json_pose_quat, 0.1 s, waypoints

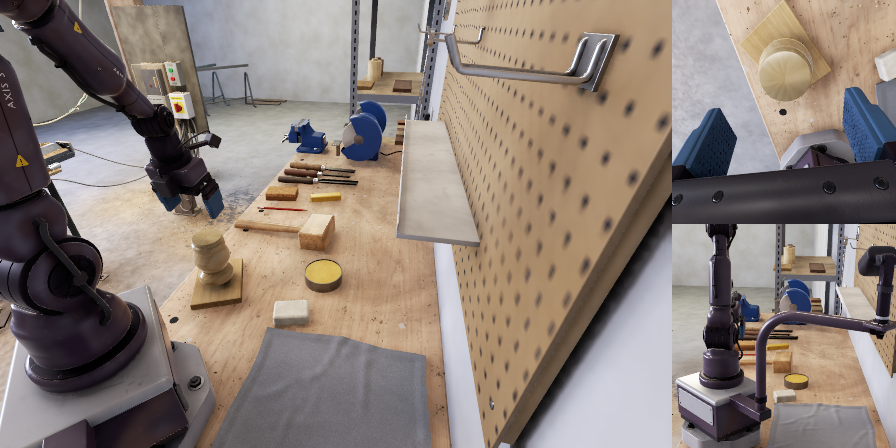R 192 229 1111, 16 13 -98, 64 -77 0, 94. Camera 119 -405 1428, 46 70 -54, 83 -55 0
{"arm": {"position": [0.192, 0.229, 1.111], "rotation": [0.034, -0.935, -0.340, -0.098], "gripper": 0.094}}

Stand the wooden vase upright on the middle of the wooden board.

{"done": true}
